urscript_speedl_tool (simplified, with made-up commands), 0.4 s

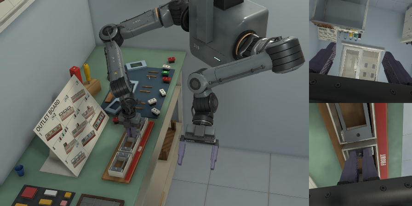R -201 1338 1463, -1 100 2, 96 2 -27, 13. L 67 984 921, -22 50 -84, 97 0 -25, 94. Base. Camera 1403, -4 62 78, 100 7 0

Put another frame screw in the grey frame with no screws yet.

right: speedl(in_tool([0.001, -0.004, -0.032, 0.00, 0.00, 0.00]), a=5)
right: rq_move(193)
left: speedl(in_tool([0.000, 0.000, 0.000, 0.00, 0.00, 0.00]), a=5)
left: rq_move(0)
set_base([0.000, 0.000, 0.000])
